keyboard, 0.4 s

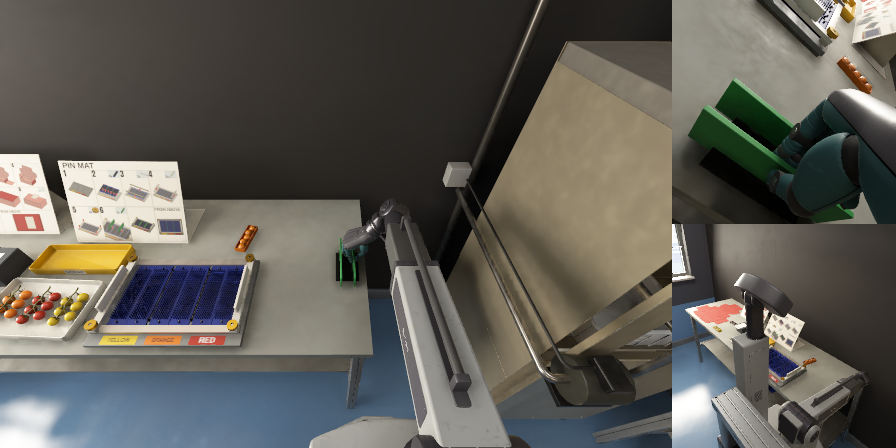R 61 784 597, 0 100 0, -100 0 -1, 0, tips 14 40 121, 22 55 121, 7 55 122, -8 29 72, -17 28 66. Base. Head 1 46. Camera 832, 0 72 70, 100 0 0

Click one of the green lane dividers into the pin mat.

> r47
